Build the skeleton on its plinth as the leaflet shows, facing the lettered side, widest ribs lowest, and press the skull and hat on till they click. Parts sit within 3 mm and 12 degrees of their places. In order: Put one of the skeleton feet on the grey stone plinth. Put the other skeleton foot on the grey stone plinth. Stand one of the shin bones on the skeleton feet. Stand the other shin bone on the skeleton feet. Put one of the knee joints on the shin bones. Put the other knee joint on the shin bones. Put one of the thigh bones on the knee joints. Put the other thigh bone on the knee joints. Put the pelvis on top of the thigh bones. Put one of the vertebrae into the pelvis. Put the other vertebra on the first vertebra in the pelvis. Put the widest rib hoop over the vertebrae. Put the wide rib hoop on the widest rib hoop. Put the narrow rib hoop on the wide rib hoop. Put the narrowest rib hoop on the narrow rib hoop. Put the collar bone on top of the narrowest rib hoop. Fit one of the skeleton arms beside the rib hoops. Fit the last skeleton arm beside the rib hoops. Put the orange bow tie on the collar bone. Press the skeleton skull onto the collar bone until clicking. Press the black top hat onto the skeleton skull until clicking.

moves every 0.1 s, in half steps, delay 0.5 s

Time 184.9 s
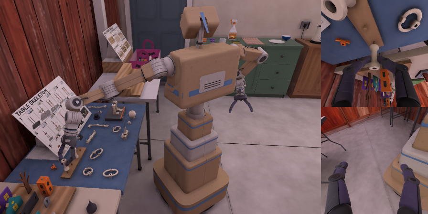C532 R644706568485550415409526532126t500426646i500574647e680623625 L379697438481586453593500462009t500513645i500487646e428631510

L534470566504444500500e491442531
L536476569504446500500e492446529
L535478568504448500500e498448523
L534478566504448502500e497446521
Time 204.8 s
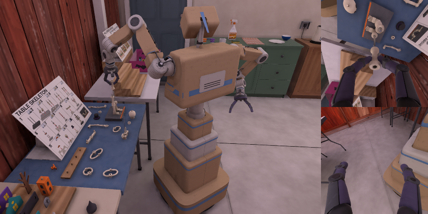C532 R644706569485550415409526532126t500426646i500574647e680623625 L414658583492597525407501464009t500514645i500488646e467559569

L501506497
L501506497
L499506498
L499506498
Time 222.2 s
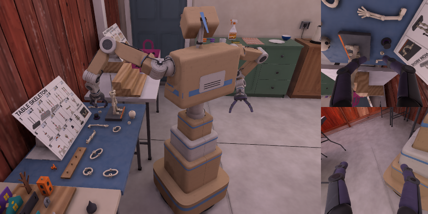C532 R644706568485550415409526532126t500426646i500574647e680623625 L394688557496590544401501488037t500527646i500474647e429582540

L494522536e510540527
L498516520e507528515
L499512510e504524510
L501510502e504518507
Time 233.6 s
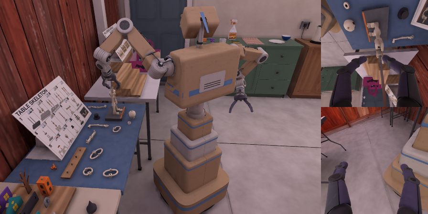C532 R644706569485550415409526531126t500426646i500574647e680623625 L419658568506590544401500515037t500527646i500473647e451561557

L532594473498554501500
L526594477498550501500e480596536
L520590483499546503500e487592529
L514574489499538503500
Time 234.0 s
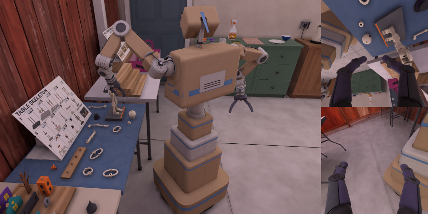C532 R644706569485550415409526532126t500426646i500574647e680623625 L432669557523590537415500553037t500527646i500473647e445566555

L509556492501530502500
L504542495501522502500
L501528497498514501500
L501516497498508501500
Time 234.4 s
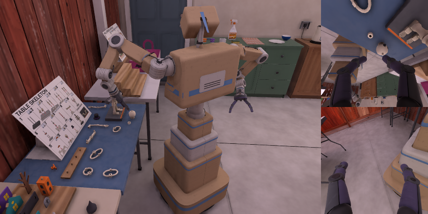C532 R644706569485550415409526532126t500426646i500574647e680623625 L441692551538590522448501585037t500527646i500473647e437590562

L502510499
L500506500
hold
hold
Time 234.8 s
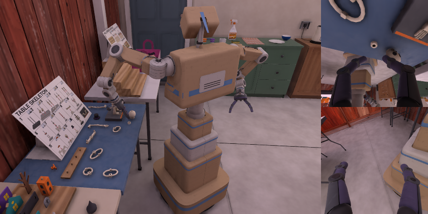C532 R644706569485550415409526532126t500426646i500574647e680623625 L443704550541590514467500594037t500527646i500473647e437600565

hold
L499510498
L499524498503498501500
L502528499
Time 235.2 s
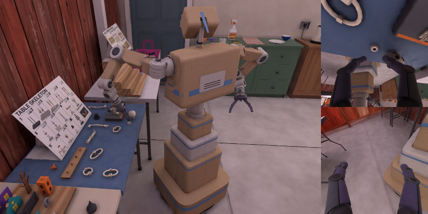C532 R644706569485550415409526532126t500426646i500574647e680623625 L443707550541590512469501595037t500527646i500473647e437601565

L502528499500500500500e502532503
L500522500e504532507
L502514499e502524503
L501510497e500516500
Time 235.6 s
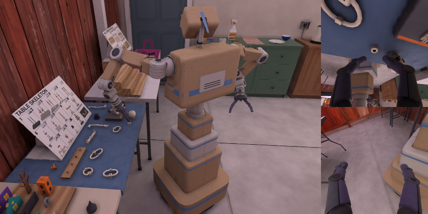C532 R644706569485550415409526532126t500426646i500574647e680623625 L443709550541590513469501595037t500527646i500473647e437602565

L501508497
hold
hold
hold
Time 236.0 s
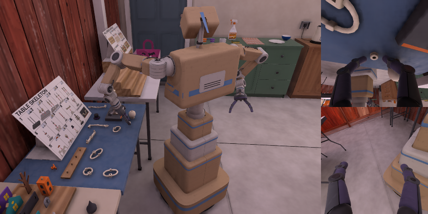C532 R644706569485550415409526532126t500426646i500574647e680623625 L443715550541590513468501595037t500527646i500473647e437610565

Lt500495500i500504500
L499506498
hold
Lt500495500i500504501
Lt500495500i500504501
Lt500494500
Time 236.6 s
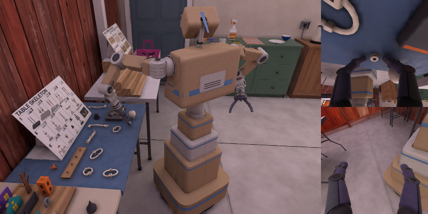C532 R644706569485550415409526532126t500426646i500574647e680623625 L443715550541590513468500595037t500527646i500473646e437611565

Lt500494500i500505500
Lt500494500i500505500
Lt500494500i500506500
Lt500494500i500505500
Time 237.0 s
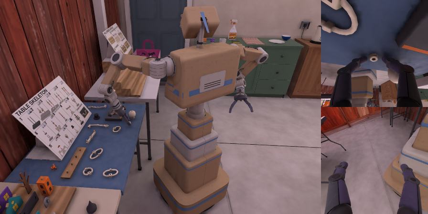C532 R644706569485550415409526532126t500426646i500574647e680623625 L443715550541590514468500595033t500525646i500475646e436611565

Lt500494499i500505500
Lt500493499i500505500
Lt500497499i500502500
L501506494t500493497i500508497
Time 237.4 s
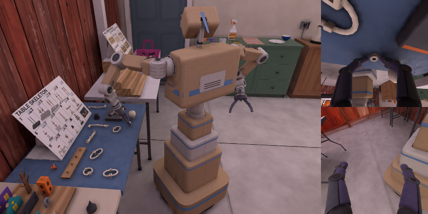C532 R644706569485550415409526532126t500426646i500574647e680623625 L443715550541590514468500595025t500521647i500479647e436611565

Lt500489495i500514494
Lt500486495i500518493
Li500517493
Lt500488496
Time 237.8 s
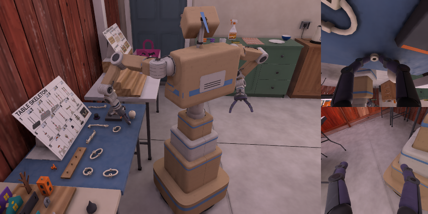C532 R644706569485550415409526532126t500426646i500574647e680623625 L443715550541590514468499595018t500518647i500483647e436611565

hold
hold
L500488496
L498468497
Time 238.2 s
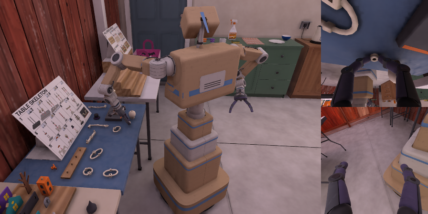C532 R644706569485550415409526532126t500426646i500574647e680623625 L443715550541590514468500595015t500516646i500484646e436611565

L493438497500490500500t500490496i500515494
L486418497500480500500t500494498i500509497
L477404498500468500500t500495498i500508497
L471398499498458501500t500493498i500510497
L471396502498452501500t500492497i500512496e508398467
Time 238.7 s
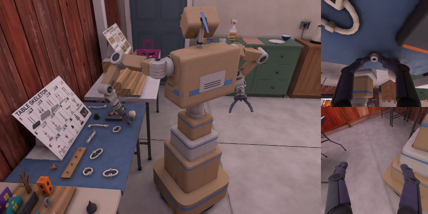C532 R644706569485550415409526532126t500426646i500574647e680623625 L443714550541590514468500595015t500516646i500484646e437610565

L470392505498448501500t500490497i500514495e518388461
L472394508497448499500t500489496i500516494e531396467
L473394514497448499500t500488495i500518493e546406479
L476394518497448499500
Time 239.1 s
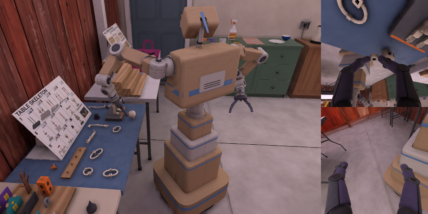C532 R644706569485550415409526531126t500426646i500574647e680623625 L438696550536591520451500587016t500516646i500483646e437596564

L475392520499446498500
L475396525502446499500
L472398531502446499500
L470404542503444498500
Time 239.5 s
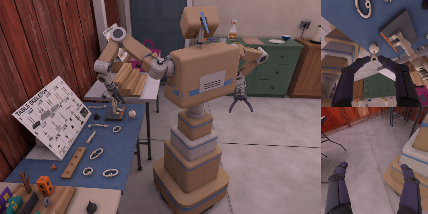C532 R644706569485550415409526532126t500426646i500574647e680623625 L432673552525592531422500563015t500516646i500484646e441573557

L470418550506448499500
L468432555506452499500
L468444558504454500500t500491496i500515494e546482509
L476466548503462501500t500490496i500517493
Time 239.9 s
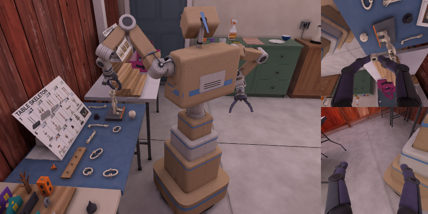C532 R644706569485550415409526531126t500426646i500574647e680623625 L425650557511592538403500526015t500515646i500484646e454556554

L483480534503470501500t500489496i500518493
L490492518503478501500t500491496i500515494
L494498509503484501500t500494498i500510497e509508518
L497504502500490500500t500495498i500508497
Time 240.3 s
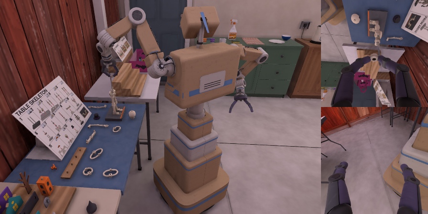C532 R644706569485550415409526532126t500426646i500574647e680623625 L418633568496591541401501488015t500515646i500484646e468548554

L497504499500494500500
L501502497
hold
hold
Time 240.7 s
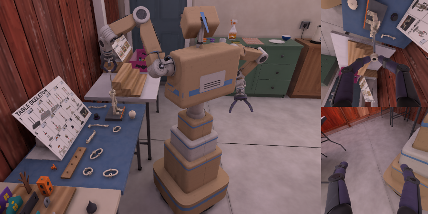C532 R644706569485550415409526532126t500426646i500574647e680623625 L415630575487590541405501468015t500516646i500484646e474547557

hold
L499502498
L500506500501500502500
L500506500
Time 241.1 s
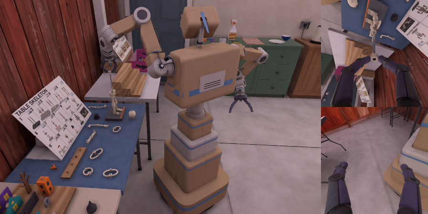C532 R644706569485550415409526532126t500426646i500574647e680623625 L415631576486590540407501464016t500516646i500484646e474548560

L501504497
L501502497
L501502497
L499504498
L499504498
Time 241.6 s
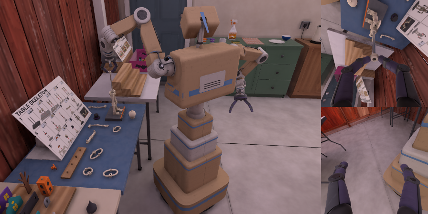C532 R644706569485550415409526532126t500426646i500574647e680623625 L415632576485590541407501464016t500516646i500484646e474548560

L501506497
L500506496
L500506496
L501504497
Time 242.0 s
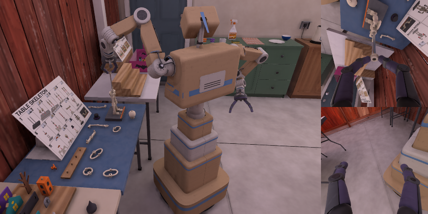C532 R644706569485550415409526532126t500426646i500574647e680623625 L415633576485590541407501464016t500516646i500484646e474549561

L499502498
L499500498
hold
hold
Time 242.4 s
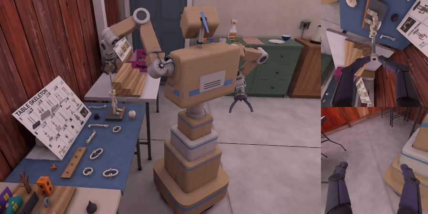C532 R644706569485550415409526532126t500426646i500574647e680623625 L415634576485590541407500464016t500516646i500484646e473549561

L500514496
L500532496502500499500
L500550496
L500560496
L501562497
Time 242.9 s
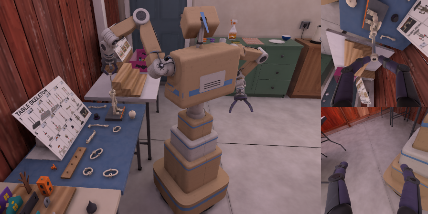C532 R644706569485550415409526532126t500426646i500574647e680623625 L415635576485590541407501464016t500516646i500484646e473550562

L501562497
L499556498i500509497
L501548497i500508497
L501534497t500494498i500510496
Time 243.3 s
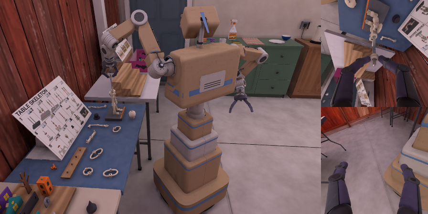C532 R644706569485550415409526532126t500426646i500574647e680623625 L415644576485590541407501464016t500516646i500484646e468554565

L501524497t500495498i500508497
L501514497
L501508497
L499504498
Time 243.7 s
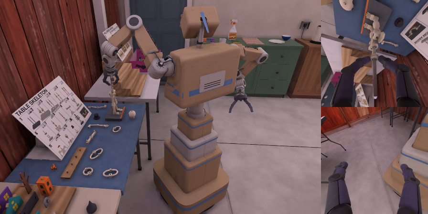C532 R644706569485550415409526532126t500426646i500574647e680623625 L415656576485590541407501464016t500516646i500484646e463560567

hold
hold
hold
hold
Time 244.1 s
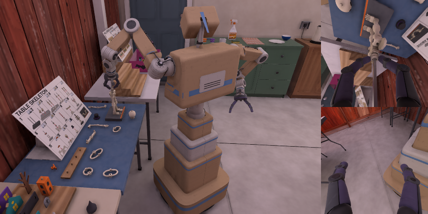C532 R644706569485550415409526532126t500426646i500574647e680623625 L415662576485590541407501464016t500517646i500484646e460564569

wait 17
Lt500497499i500504498
Lt500499500i500501500
Lt500502500i500498500
Lt500504500i500496500
Lt500505500i500495500
Lt500504500i500497500
Lt500503500i500498500
Li500499500
L502494492i500499500e500492493
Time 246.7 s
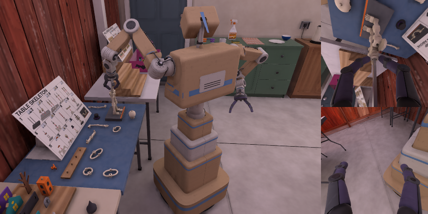C532 R644706569485550415409526532126t500426646i500574647e680623625 L415663576485590541407501464021t500519646i500482646e459564569

L506482482
L509470466500494500500
L511462446500484500500
L507470425497470499500
L498490407495450496500
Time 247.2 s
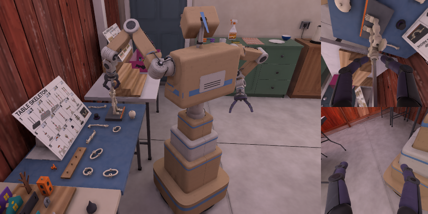C532 R644706569485550415409526532126t500426646i500574647e680623625 L415663576485590541407501464028t500523646i500478646e459564569

L489510399494434494500
L484526399493428493500
L483534402492428491500e471524502
L482536400492424491500e467528500
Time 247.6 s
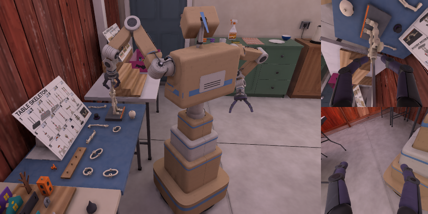C532 R644706569485550415409526531126t500426646i500574647e680623625 L417656567481590540410501456029t500523646i500478646e462557564

L485534401495424492500
L487534400497422495500
L490536400498424497500
L491534399497424499500
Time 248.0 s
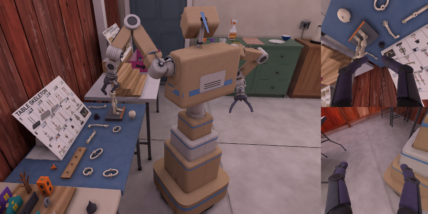C532 R644706569485550415409526532126t500426646i500574647e680623625 L414660545470593523442502419029t500524646i500478646e457560562

L493536398498424501500
L491538399498426504500
L491540402496428505500e457550473
L491544407496432505500
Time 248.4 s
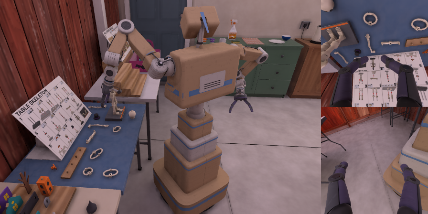C532 R644706569485550415409526532126t500426646i500574647e680623625 L412667526468595505489501401029t500524646i500478646e450565561

L490548412498438504500
L488546420498446501500
L489542429498456501500
L489532445498474501500
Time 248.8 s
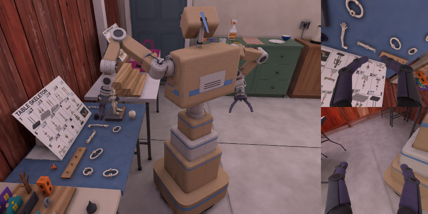C532 R644706569485550415409526532126t500426646i500574647e680623625 L410676501471594484551500414029t500524646i500478646e436578554

L494522464500488500500
L497514476
L499510484
L498506489
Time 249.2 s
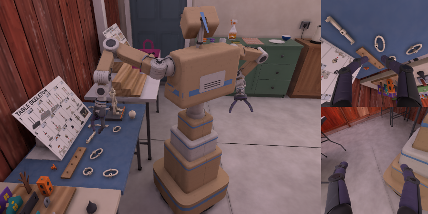C532 R644706569485550415409526532126t500426646i500574647e680623625 L409686484479594472581500441029t500524646i500478646e430587547

L500504493
hold
hold
hold
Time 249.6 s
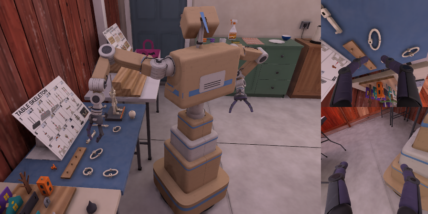C532 R644706569485550415409526532126t500426646i500574647e680623625 L407692474483594469588500452029t500524646i500478646e426593538

hold
hold
hold
hold
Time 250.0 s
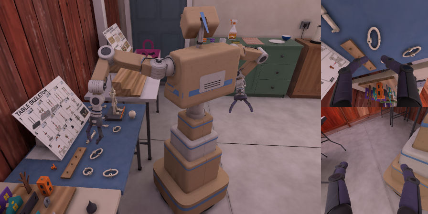C532 R644706569485550415409526532126t500426646i500574647e680623625 L407693473483594469588500452029t500524646i500478646e425594537

R502496499 L502494499
R502486499e498486504 L502484499e501482497
R500470500e498470504 L502470499e502466496
R502458499e499458503 L502458499e502456496
R502448499e498446508 L502446499e504448500
R502446499e498444508 L502444499e504448500
R502454499e499454503 L502452499e502454499
R502458499e500460500 L502458499e502458499
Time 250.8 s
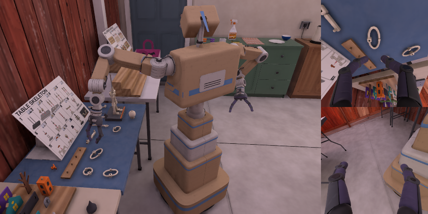C532 R644704569485550415409526532126t500426646i500574647e680621626 L407691473483594469588500452029t500524646i500478646e426592537

R502458499e502460499 L502460499e502460499
R502462499e500464500 L502462499e502464499
R502464499e500466500 L502464499e502464499
R500466500e500468500 L502466499e501466497
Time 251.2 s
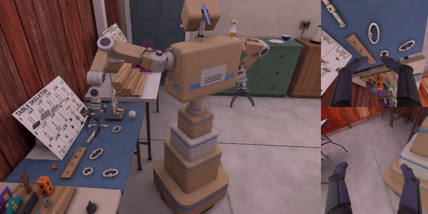C532 R644693569485550415409526531126t500426646i500574647e680610627 L407680473483594469588500452029t500524646i500478646e426581537

R501468497e499470498 L502466499e499468498
R501474497e500478493 L501472497e498470497
hold
hold
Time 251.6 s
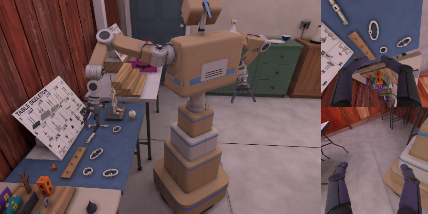C532 R644685569485550415409526532126t500426646i500574647e680602627 L407672473483594469588500452029t500524646i500478646e427572537

hold
hold
hold
L510496513t500506500i500493500
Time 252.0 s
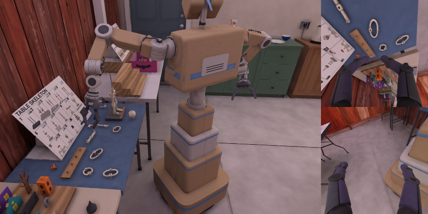C532 R644679569485550415409526532126t500426646i500574647e680595626 L407666473483594469588500452029t500524646i500478646e426564536

L519494531t500518500i500482500
L530490552
L543486565i500488500
L556476571
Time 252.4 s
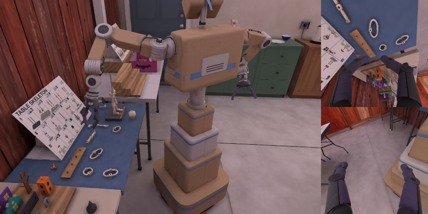C532 R644679569485550415409526532126t500426646i500574647e680595626 L407666473483594469588500452029t500524646i500478646e427565536

L568466564
L576452535
L576442504i500499500
L556454484
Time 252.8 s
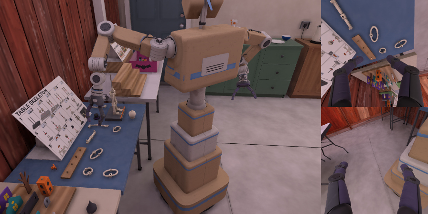C532 R644679569485550415409526532126t500426646i500574647e680595626 L412665482483594469588500452060t500539646i500463646e429563542

L533470477
L514484482
L507490489e499484484
L504494488e500476474
